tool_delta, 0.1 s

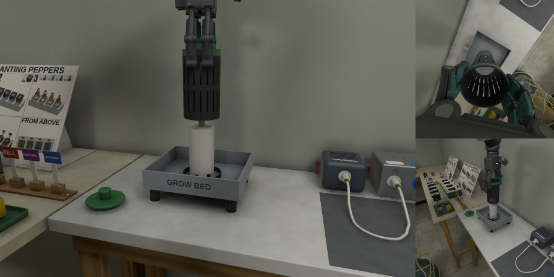R -12 11 637, 0 100 0, -8 0 -100, 75. Camera 1099, 0 27 96, 100 0 0

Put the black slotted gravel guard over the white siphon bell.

R499499502500500500492
